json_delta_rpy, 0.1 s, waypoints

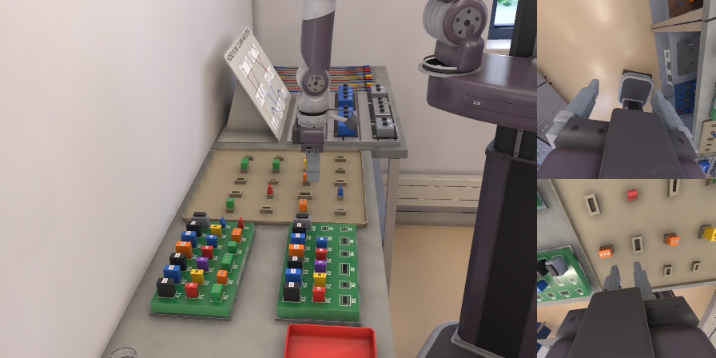R 279 -402 86, 1 0 -100, -87 -49 -1, 27. L 523 195 194, 0 0 -100, 0 -100 0, 94. Base. Camera 1205 176 644, -70 -54 -46, -59 81 -4

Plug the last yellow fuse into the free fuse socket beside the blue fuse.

{"right": {"position": {"x": -82.1, "y": -59.5, "z": 0.0}, "rotation": {"roll": -0.1, "pitch": 0.5, "yaw": 0.2}}, "left": {"position": {"x": 0.4, "y": 0.5, "z": -0.3}, "rotation": {"roll": 0.0, "pitch": -0.1, "yaw": 0.0}}, "base": {"forward": 0.8, "left": -0.3, "turn_left": 0.0}}
